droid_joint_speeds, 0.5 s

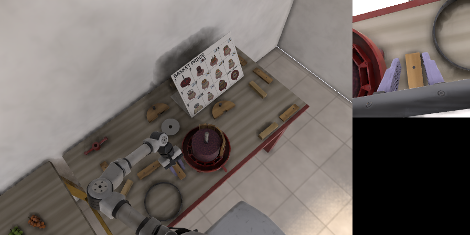R joints -24 90 116 102 62 74 112, 554 -199 804, -54 -1 -84, -2 100 0, 39. Torso joints 683. Base. Camera 214 -37 2147, 38 -22 -90, -63 -77 -8

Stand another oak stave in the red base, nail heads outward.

[0.26, -0.23, -0.02, -0.74, -0.21, 0.46, 0.49, 0.65, 0.000, 0.000, 0.000, 0.000]
